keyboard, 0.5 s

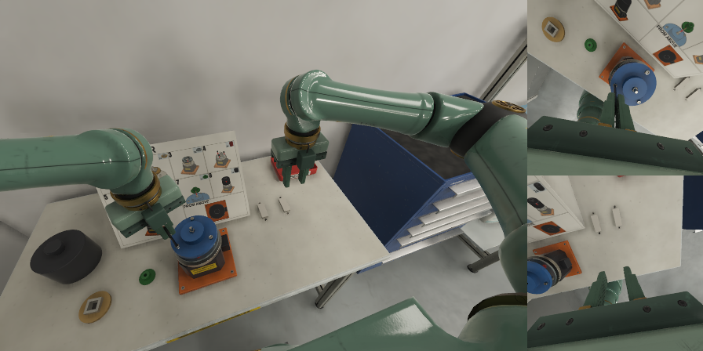R 75 370 342, 0 100 0, 96 0 29, 30. L -206 396 218, 0 100 0, 73 0 68, 4. Base. Camera 630, 0 72 69, 100 0 0

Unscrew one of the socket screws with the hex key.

L> r4 e37 x4
